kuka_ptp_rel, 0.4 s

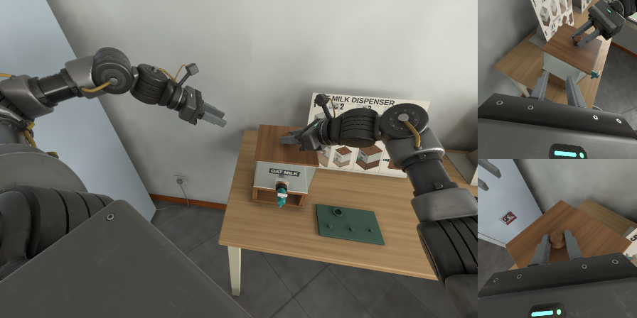R joints 70 -14 -42 50 -67 -18 -136, 602 236 249, 9 81 -58, 99 -12 -1, 29. L joints 124 91 -117 120 -42 12 -95, 494 410 304, 61 -55 -58, -67 -74 0, 34. Torso joints 796. Base. Camera 115 50 654, 56 43 -71, 61 -79 0

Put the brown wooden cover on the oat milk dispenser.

R: PTP_REL {A1 -1.67, A2 0.89, A3 0.04, A4 1.38, A5 0.96, A6 0.78, A7 -1.28}
R: GRIP(0.3)
